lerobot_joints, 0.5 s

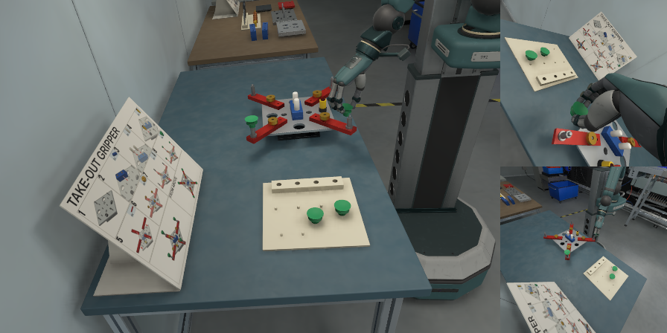R joints 64 22 132 -13 0, 282 -414 162, 1 -3 -100, 44 -90 3, 24, tips 15 27 124, 23 66 125, 6 67 125. Torso joints 708. Base. Camera 1185 -547 642, -79 -14 -59, -9 99 -11
{"j1.pos": 63.6, "j2.pos": 22.4, "j3.pos": 132.3, "j4.pos": -13.4, "j5.pos": 0.0, "grip.pos": 25, "thumb_x.pos": 14.7, "thumb_y.pos": 27.3, "thumb_z.pos": 123.7, "index_x.pos": 23.2, "index_y.pos": 65.7, "index_z.pos": 125.1, "middle_x.pos": 6.5, "middle_y.pos": 66.7, "middle_z.pos": 124.8, "t1.pos": 708.3, "forward.pos": 0.0, "left.pos": 0.0, "turn_left.pos": 0.0}

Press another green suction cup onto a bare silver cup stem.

{"j1.pos": 66.5, "j2.pos": 21.5, "j3.pos": 137.6, "j4.pos": -17.4, "j5.pos": -0.5, "grip.pos": 11, "thumb_x.pos": 16.3, "thumb_y.pos": 42.0, "thumb_z.pos": 119.9, "index_x.pos": 22.4, "index_y.pos": 58.5, "index_z.pos": 123.1, "middle_x.pos": 6.0, "middle_y.pos": 60.9, "middle_z.pos": 122.8, "t1.pos": 708.3, "forward.pos": 0.0, "left.pos": 0.0, "turn_left.pos": 0.0}
